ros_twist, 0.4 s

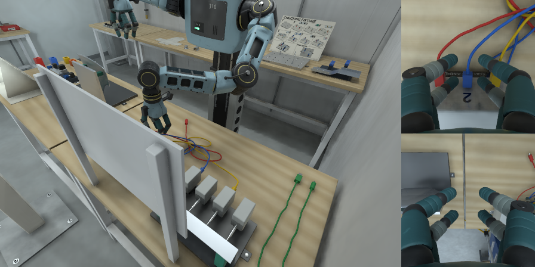R 398 -200 1148, 0 0 -100, -8 100 0, 29, tips 19 -23 131, 19 22 131, -19 23 131, -19 -23 131. L 532 117 887, 0 -1 -100, -7 100 -1, 26, tips 18 21 131, 19 -21 131, -19 -22 131, -19 22 131. Base. Camera 872 618 1360, -59 -50 -64, -66 75 2

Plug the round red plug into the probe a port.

right_twist: {linear: {x: 0.000, y: 0.000, z: 0.000}, angular: {x: 0.00, y: 0.00, z: 0.00}}
right_gripper: {position: 0.029}
right_thumb: {thumb_x: 0.000, thumb_y: 0.000, thumb_z: 0.000}
right_index: {index_x: 0.000, index_y: 0.000, index_z: 0.000}
right_middle: {middle_x: 0.000, middle_y: 0.000, middle_z: 0.000}
right_ring: {ring_x: 0.000, ring_y: 0.000, ring_z: 0.000}
left_twist: {linear: {x: -0.002, y: 0.001, z: 0.001}, angular: {x: 0.00, y: 0.00, z: 0.00}}
left_gripper: {position: 0.025}
left_thumb: {thumb_x: 0.000, thumb_y: 0.000, thumb_z: 0.000}
left_index: {index_x: 0.000, index_y: 0.003, index_z: 0.000}
left_middle: {middle_x: 0.000, middle_y: 0.000, middle_z: 0.000}
left_ring: {ring_x: 0.000, ring_y: 0.000, ring_z: 0.000}
cmd_vel: {linear: {x: 0.000, y: 0.000}, angular: {z: 0.000}}
